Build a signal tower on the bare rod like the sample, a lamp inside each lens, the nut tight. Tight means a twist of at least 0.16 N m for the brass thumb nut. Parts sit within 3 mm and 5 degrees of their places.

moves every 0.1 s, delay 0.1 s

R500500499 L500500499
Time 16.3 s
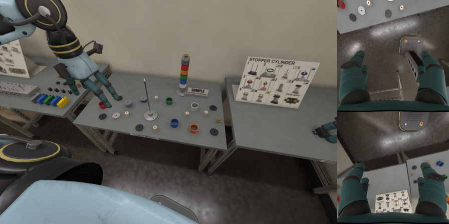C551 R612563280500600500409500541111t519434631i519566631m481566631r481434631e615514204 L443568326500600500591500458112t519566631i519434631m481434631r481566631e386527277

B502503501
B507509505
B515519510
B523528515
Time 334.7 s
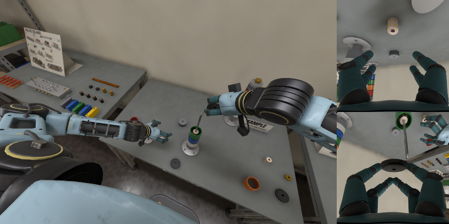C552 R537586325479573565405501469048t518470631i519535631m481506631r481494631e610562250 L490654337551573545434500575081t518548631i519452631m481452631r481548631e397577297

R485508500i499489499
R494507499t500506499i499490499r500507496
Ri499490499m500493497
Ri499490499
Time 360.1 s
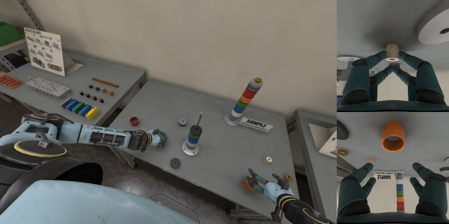C551 R600649281515572568402500521080t519452631i519548631m481548631r481452631e620561191 L491667339552572545435500576019t518517630i519481631m481494630r481505630e402582300

L500484499
L501477499
L502467499501501499500
L503460500500502499500
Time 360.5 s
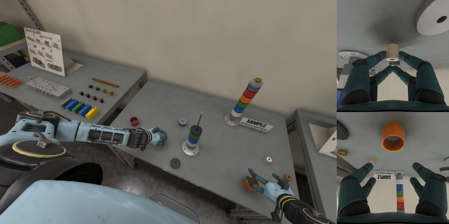C551 R600649281515572568402500521080t519452631i519548631m481548631r481452631e620561191 L492660339552572545435500576019t518517630i519481631m481494630r481505630e400579301

L506454502500504500500
L508452503500504500500
L511452503499505500500
L513453502499505500500
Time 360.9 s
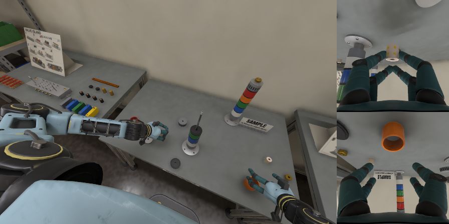C551 R600649281515572568402500521080t519452631i519548631m481548631r481452631e620561191 L494645340554572543438500579019t518517630i519481631m481494630r481505630e397571302

L513453502499505500500
L513452502500505500500
L513452503500505500500
L514453503500505500500
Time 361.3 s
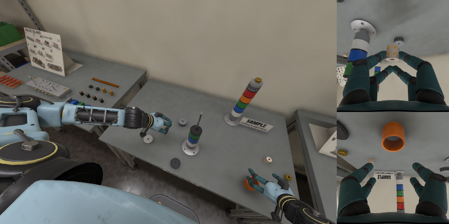C551 R600649281515572568402500521080t519452631i519548631m481548631r481452631e620561191 L499629341556573539443500582019t518517630i519481631m481494630r481505630e396565304

L514454504499505500500
L513454504499505500500
L513453503499506500500
L512452503500506500500t500489496i500521491
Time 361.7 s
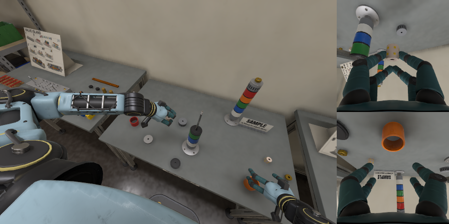C551 R600649281515572568402500521080t519452631i519548631m481548631r481452631e620561191 L503614342558574535447501585019t518517630i519481631m481494630r481505630e397562306

L513452503500505500500
L514452504500505500500e510489512
L515453504499505500500
L514455504499505500500
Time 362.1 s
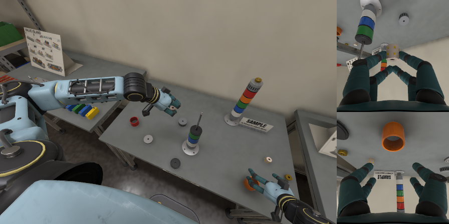C551 R600649281515572568402500522080t519452631i519548631m481548631r481452631e620561191 L508598344560574531453501588019t518517630i519481631m481494630r481505630e400559309

L514455502499505499500
L515456500500505499500
L520460494500505500500
L527467488500504500500
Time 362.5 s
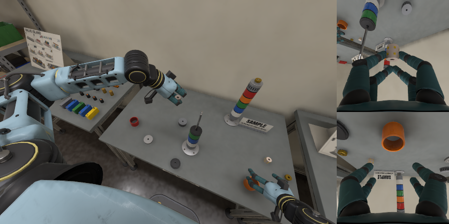C551 R600649281515572568402500522080t519452631i519548631m481548631r481452631e620561191 L513584344561574527458502591019t518517630i519482631m481494630r481505630e405556314

L533477480500503500500
L537487474e535498521
L537495469e535498519
L536499468
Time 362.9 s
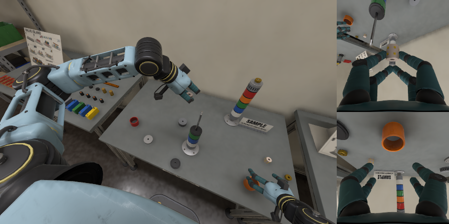C551 R600649281515572568402500522080t519452631i519548631m481548631r481452631e620561191 L525578337562574526460502592019t518517630i519482631m481494630r481505630e416556321

L530503472
R499500499 L524507478
L514509486
L506509493
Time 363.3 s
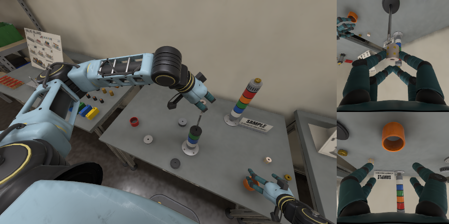C551 R600650281515572568402500521080t519452631i519548631m481548631r481452631e619561192 L533580329562574526460502592019t518517630i519482631m481494630r481505630e424556324

hold
hold
hold
L499500499
hold
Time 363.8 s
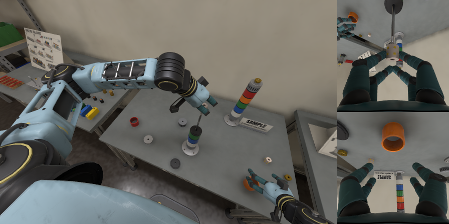C551 R600650281515572568402500521080t519452631i519548631m481548631r481452631e619561192 L534582328562574526460502592019t518517630i519482631m481494630r481505630e426558325

hold
hold
hold
L498500499
hold
hold
L498499499
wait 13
L499501499
L499502499
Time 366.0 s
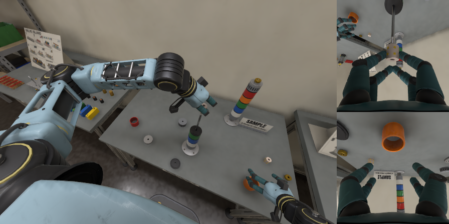C551 R600650281515572568402500521080t519452631i519548631m481548631r481452631e619561192 L534582328562574526460502592019t518517630i519482631m481494630r481505630e426558325

L499503499
L499504499
L499504499
L499504499
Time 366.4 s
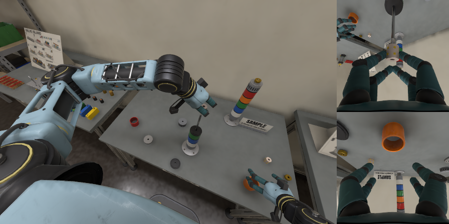C551 R600650281515572568402500521080t519452631i519548631m481548631r481452631e619561192 L534584328562574526460502592019t518517630i519482631m481494630r481505630e425558324

L499504499
L498504500
L498504500
L499504500
